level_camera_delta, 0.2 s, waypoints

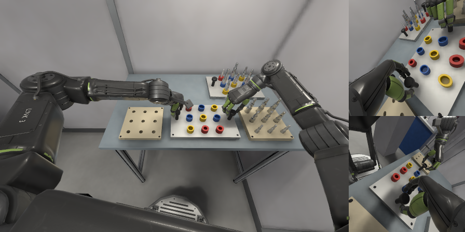R 281 468 409, 0 100 0, -97 -1 -22, 38, tips 15 20 124, 24 74 125, 6 74 125, -10 40 66, -22 39 59. L 11 467 410, 1 100 1, -46 1 -89, 38, tips 15 -20 124, 24 -73 126, 6 -73 125, -10 -40 66, -22 -39 59. Base. Camera 552, 0 77 63, 100 0 0

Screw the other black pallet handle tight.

R500500500500502500492t500504500i500496500m500495500r500500500l500500500 L501501500500501500490t500495500i500506500m500505500r500499500l500500500 B500500500
